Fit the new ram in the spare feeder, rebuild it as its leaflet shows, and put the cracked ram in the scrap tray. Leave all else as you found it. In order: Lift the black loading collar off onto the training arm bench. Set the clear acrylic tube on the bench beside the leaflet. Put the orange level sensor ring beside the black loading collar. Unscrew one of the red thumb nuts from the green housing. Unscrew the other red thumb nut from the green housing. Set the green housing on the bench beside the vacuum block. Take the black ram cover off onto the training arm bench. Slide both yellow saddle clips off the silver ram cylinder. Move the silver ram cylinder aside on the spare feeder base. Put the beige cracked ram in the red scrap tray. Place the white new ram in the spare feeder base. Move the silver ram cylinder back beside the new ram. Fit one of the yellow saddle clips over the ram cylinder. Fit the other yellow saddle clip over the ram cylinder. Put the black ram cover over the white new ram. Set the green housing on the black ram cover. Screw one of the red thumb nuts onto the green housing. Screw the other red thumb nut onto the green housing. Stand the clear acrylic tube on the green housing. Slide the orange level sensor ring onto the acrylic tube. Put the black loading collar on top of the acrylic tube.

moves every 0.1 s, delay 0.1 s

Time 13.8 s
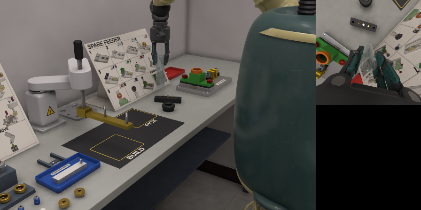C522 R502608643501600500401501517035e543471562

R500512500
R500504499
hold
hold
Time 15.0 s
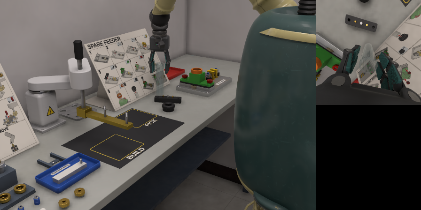C522 R501615643500600499402500517054e541474566

R501480500
R501467499
R504458500
R515460503
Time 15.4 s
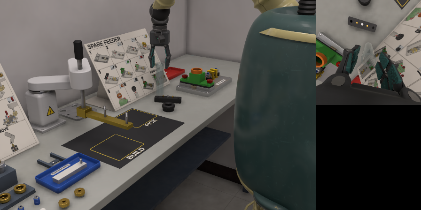C522 R502607643500600499401500517054e544470563

R528470508500500500512
R539490512
R545508514
R546517514e515497518
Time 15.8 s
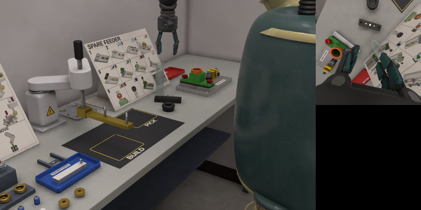C522 R513595646499600500402499517065e553463561

R545517513e515498518
R545517511
R544520510
R537528508
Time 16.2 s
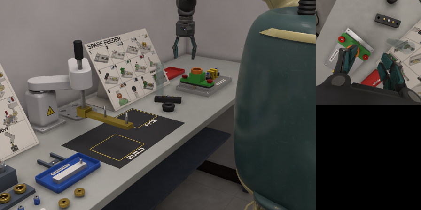C522 R532602652499600499401499517066e561462570

R527534505
R514530502
R505521500
R500510499
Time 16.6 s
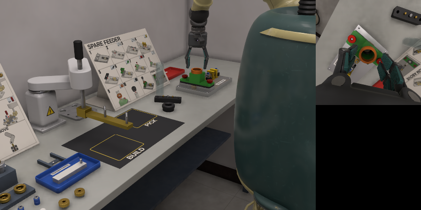C522 R544615655499600499401499517066e565465581

hold
hold
hold
R501500500
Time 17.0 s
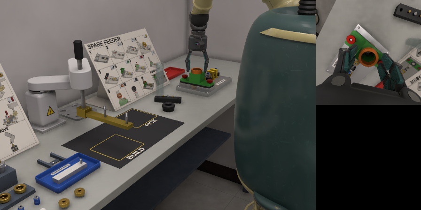C522 R545618655500600499401500517066e564466583

R502500500500500500473
hold
hold
hold
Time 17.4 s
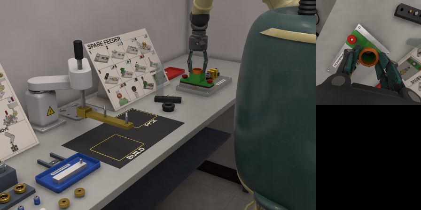C522 R545618655500600499401500517049e564466583

R500497499
R499488497
R498480492
R494486476
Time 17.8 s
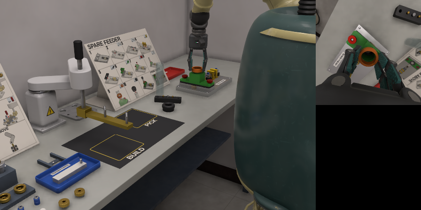C522 R545615655499600499401500517049e565465581

R491499459
R488510450
R488515448
R490517449
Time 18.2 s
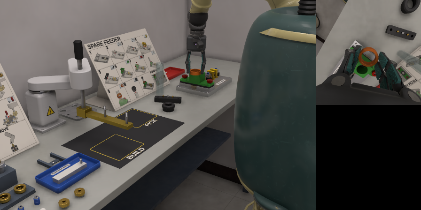C522 R541615637500600500401500517049e563461570

R491516449
R491516449
R490516449
R489518450
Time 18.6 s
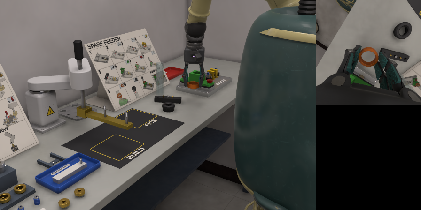C522 R537623615500600500402500517049e559460561

R489521454
R492529470
R496534487
R499529498
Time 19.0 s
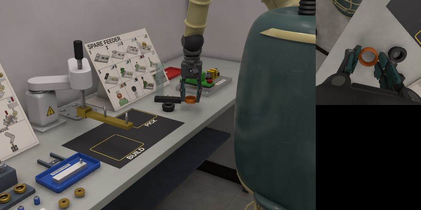C522 R534634598500600500401500517049e553463559

R500518500
R501506499
hold
hold
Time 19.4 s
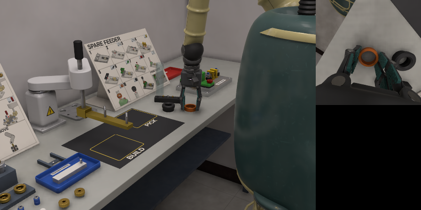C522 R534640598500600499401500517049e550468568

hold
hold
hold
R499501500
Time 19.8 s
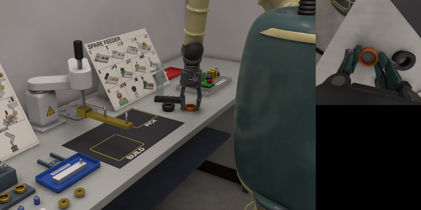C522 R534640598500600499401500517049e550468568

R499502500500500500517
hold
hold
hold
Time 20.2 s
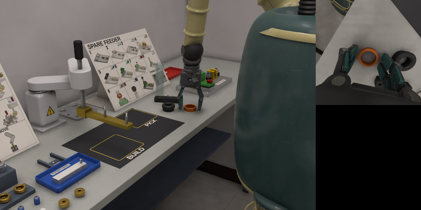C522 R533641598500600499401500517066e550468568

R500498499
R500489500500501500500
R501478502500503500500
R506466510500513500500
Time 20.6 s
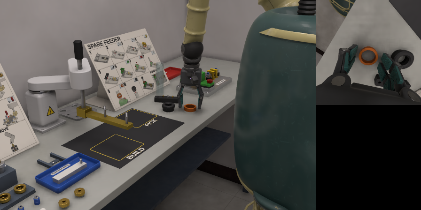C522 R533638599500600499402500518066e551467566

R511461520500525500469
R517469532500538499500
R522480539500548499500
R523487543500553499500
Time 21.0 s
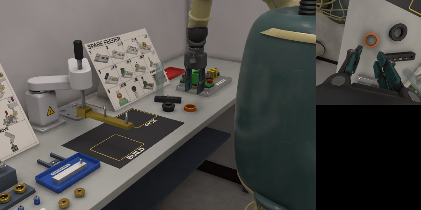C522 R539624609499600500419500559035e554461553

R523488543500554500500
R523489543501553499500
R523489543501553499500
R521491542500553499500
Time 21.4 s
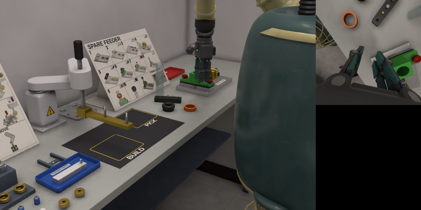C522 R549618628499600500486500599035e544467551

R521496540500552499500
R519511534501544499500e473531524
R515526526501534499500e479530531
R509530514501520500500e488522527
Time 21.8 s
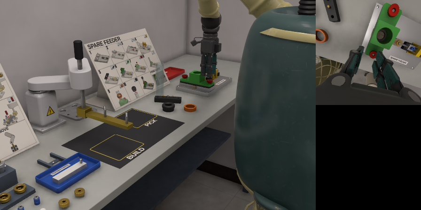C522 R557620644500600500554501584035e532479558

R503525504501507500500e495513518
R501513498
hold
hold
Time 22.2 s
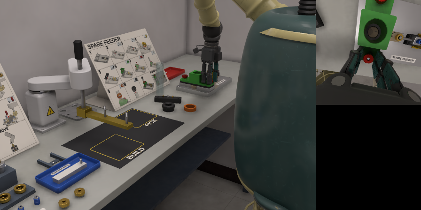C522 R559628646500600500564500577035e528485567

hold
R500500500500500500480
hold
hold
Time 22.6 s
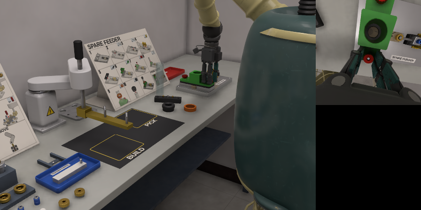C522 R559628646500600500564500577026e528485567

hold
R499500500500496500500
R499500500500478500500
R499500500500459500500
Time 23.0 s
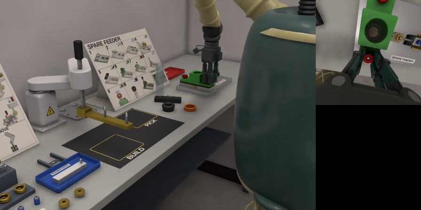C522 R559628646500600500559500581024e529485567

R500500500500450500500
R499500500500448501500
R499500500500448501500
R499500500499448501500
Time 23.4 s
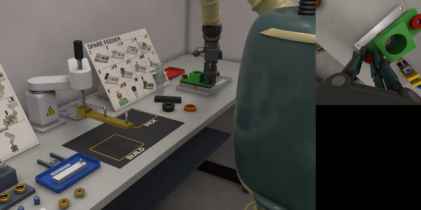C522 R559628646500600500490500599024e541476573

R499500501499448501500
R499500501499448501500
R499500501499448501500
R499500501500448501500
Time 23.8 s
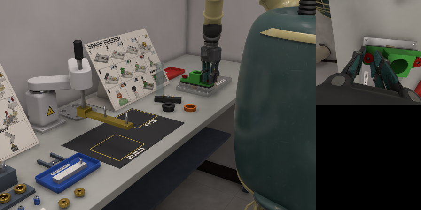C522 R559628646500600500423500564024e558469582

R499500501500448501500
R499500501500448501500
R499500501500448501500
R499500501499448501500
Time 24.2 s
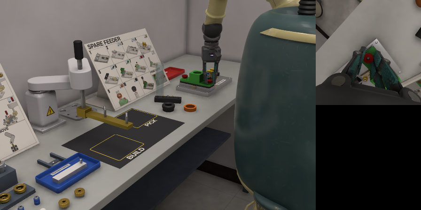C522 R559628646501600500400501491024e573465589

R499500501499448501500
R499500501500448501500
R499500500500448501500
R499500500500448501500
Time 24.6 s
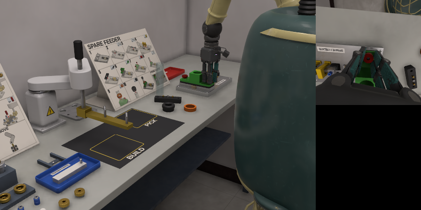C522 R559628646501600500435501424024e587465596

R499500500499448501500
R499500500499448501500
R499500500499448501500
R500500500499449501500
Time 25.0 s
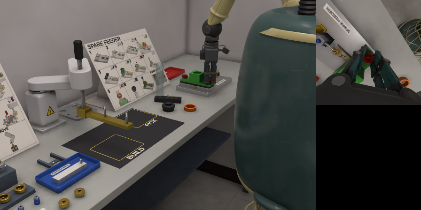C522 R559628646501600500507500400024e601466603

R500500500499449501500
R500500500499448501500
R499500500499448501500
R499500500499448500500
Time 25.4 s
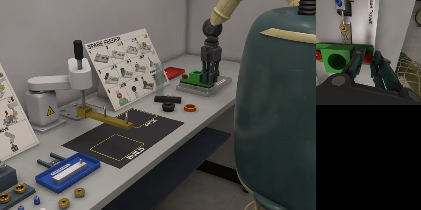C522 R559628646501600501575500434024e618471612

R499500500499449500500
R499500500499453500500
R499500500499470501500
R499499501500489501514
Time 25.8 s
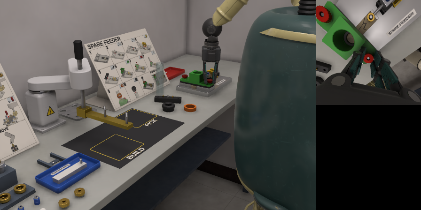C522 R559628646501600501600499500024e634480620

R499499500500499501507
hold
hold
R499500500500504500500
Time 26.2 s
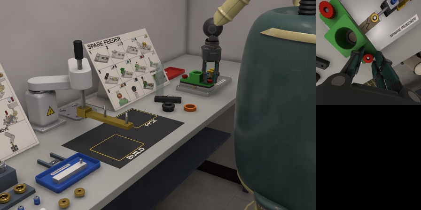C522 R559628646500600500600500503031e637482621

R499500500500523500500
R499500500500544499500
R499500500500554499500
R500499500500556500500
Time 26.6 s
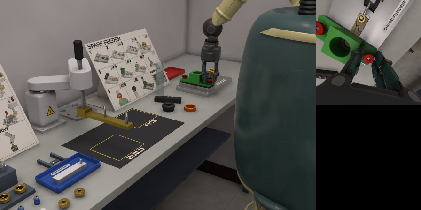C522 R559628646500600500592500461031e629477618

R501499499500556500500
R501499499500556500500
R499500499500555500500
R499500499500555500500
